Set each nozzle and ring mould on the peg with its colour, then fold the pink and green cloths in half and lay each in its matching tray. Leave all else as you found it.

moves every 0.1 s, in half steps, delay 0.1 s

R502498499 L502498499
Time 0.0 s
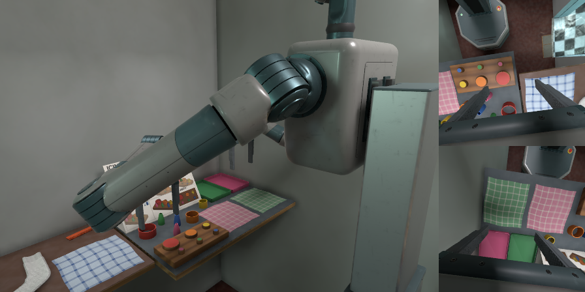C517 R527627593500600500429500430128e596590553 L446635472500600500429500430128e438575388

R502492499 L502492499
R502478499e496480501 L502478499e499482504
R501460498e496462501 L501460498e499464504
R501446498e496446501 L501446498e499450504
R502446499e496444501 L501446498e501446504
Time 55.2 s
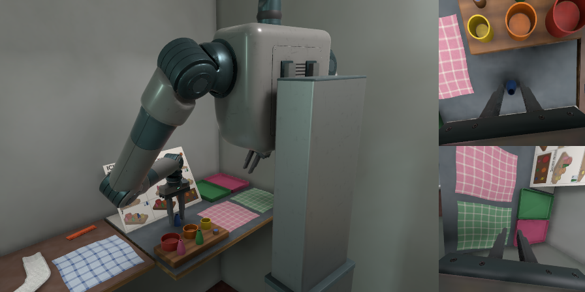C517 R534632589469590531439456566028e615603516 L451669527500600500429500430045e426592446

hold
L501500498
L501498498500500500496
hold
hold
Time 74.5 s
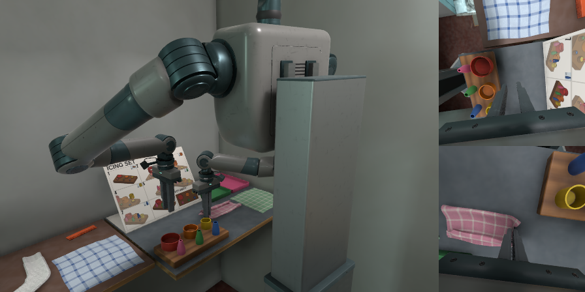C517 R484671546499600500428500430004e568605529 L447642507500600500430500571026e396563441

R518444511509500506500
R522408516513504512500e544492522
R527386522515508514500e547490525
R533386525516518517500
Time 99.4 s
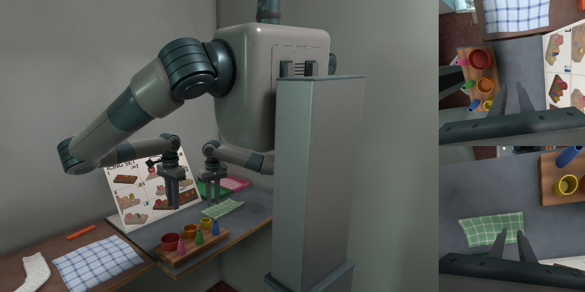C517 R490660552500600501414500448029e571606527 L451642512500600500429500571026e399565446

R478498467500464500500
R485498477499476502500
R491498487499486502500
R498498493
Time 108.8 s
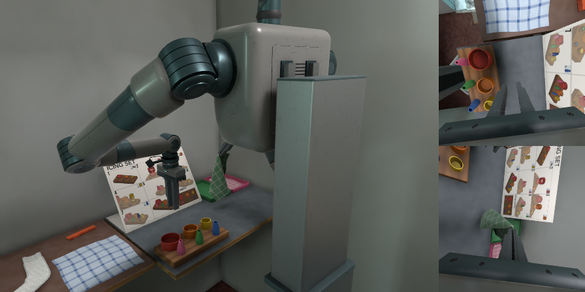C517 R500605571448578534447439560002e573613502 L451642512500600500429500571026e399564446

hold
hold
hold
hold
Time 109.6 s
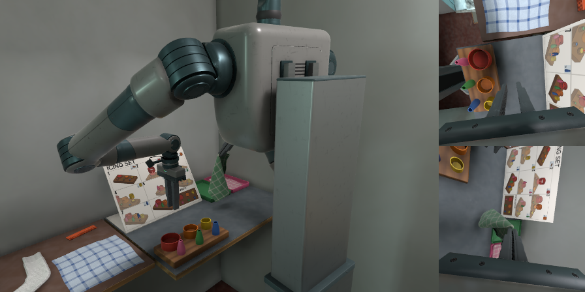C517 R501605571448578533447439560002e573613502 L451642512500600500429500571026e399564446

hold
hold
hold
hold
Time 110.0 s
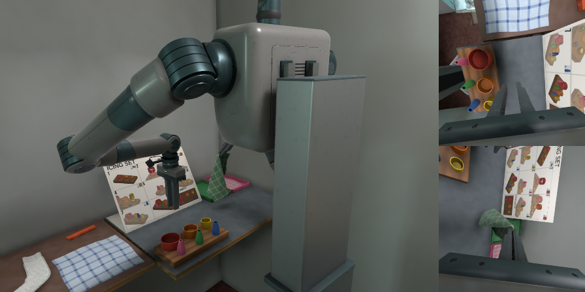C517 R501605571448578533447439560002e573613502 L451642512500600500429500571026e399564446

hold
hold
hold
hold
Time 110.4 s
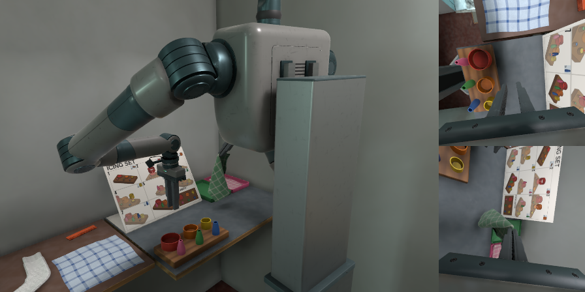C517 R501605571448578533447439560002e573613502 L451642512500600500429500571026e399564446

hold
hold
hold
hold
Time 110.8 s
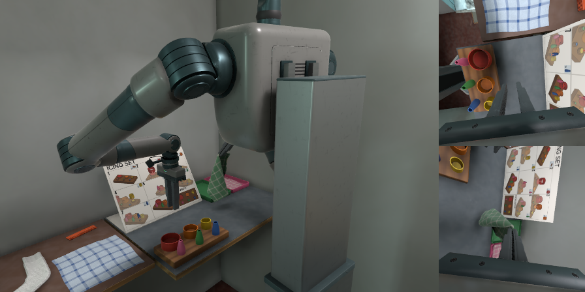C517 R501605571448578533447439560002e573613502 L451642512500600500429500571026e399564446

hold
hold
hold
hold
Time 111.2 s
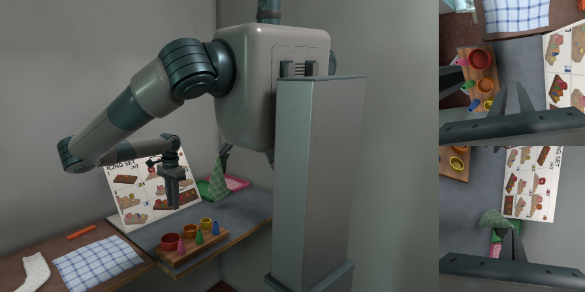C517 R501605571448578533447439560002e573613502 L451642512500600500429500571026e399564446

hold
hold
hold
hold
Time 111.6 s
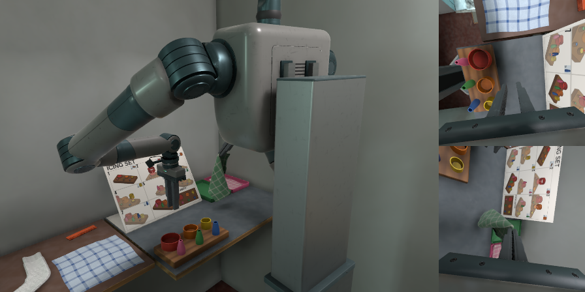C517 R501605571448578533447439560002e573613502 L451642512500600500429500571026e399564446

hold
hold
hold
hold
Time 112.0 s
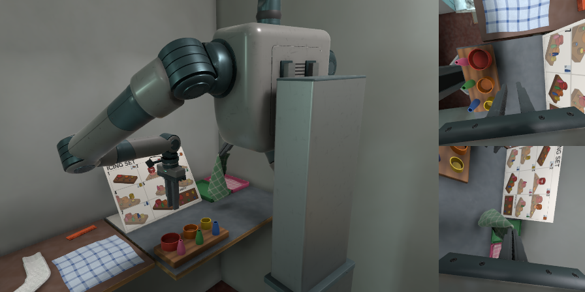C517 R501605571448578533447439560002e573613502 L451642512500600500429500571026e399564446

hold
hold
hold
hold
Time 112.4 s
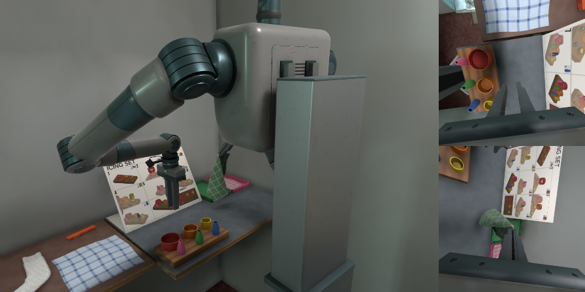C517 R501605571448578533447439560002e573613502 L451642512500600500429500571026e399564446

hold
hold
hold
hold
hold
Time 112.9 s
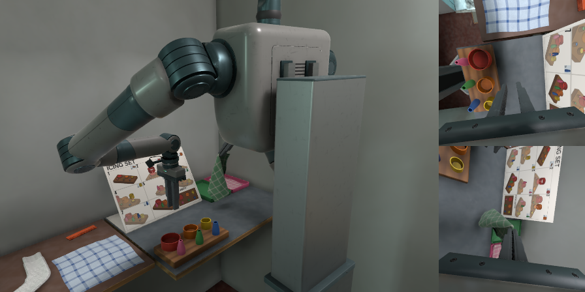C517 R501605571448578533447439560002e573613502 L451642512500600500429500571026e399564446

hold
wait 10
R503498503508500494500e507498512 L513492512507498496518
R506498508516498486500 L524486525517496490500
R507496514525498478500 L537478541526494482500
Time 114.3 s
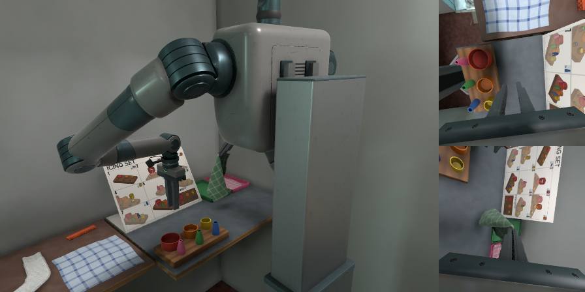C517 R501605571448579534447439559002e573613502 L452642512501600501429500571038e399564446

R509494519531498471500 L544474551533490478500
R509494519536496468500 L551470557536490474500
R509492519538496467500 L554468560538490473500
R511492520538496467500 L554466562540490474500
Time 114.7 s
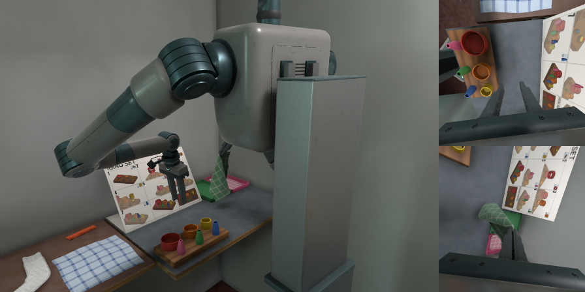C517 R502605574461579547436440547002e576612507 L459638521513597519425497567044e399568441

R511492522538496467500 L554468560540488474500
R511490522536496466500e516492533 L552470562540488474500
R509490521536496466500e515490535 L554474560538488473500
R509488521538496467500 L554476560538490473500
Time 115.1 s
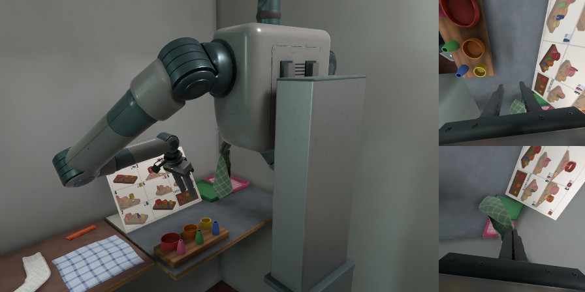C517 R503603578474574563424445534002e578611512 L468633531524588540421494561044e401573435

R509490521539496465500 L557480559540490474500
R509488519539496465500 L557484559540490474500
R509488519537496464500 L557488557540488474500
R507486519536496466500 L555492556540488474500
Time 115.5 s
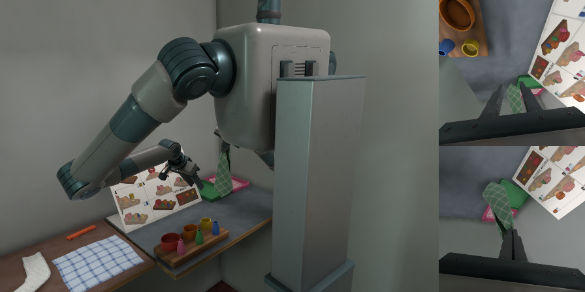C517 R504602581485564575415453523002e580610514 L475631540533575557417494556044e406579431

R507486519538496467500e505502497 L555496556540488474500
R507486519538496467500e506502493 L558500555540490474500
R508486517536496466500 L558502555540490474500
R505486514533496472500 L558504553540488474500
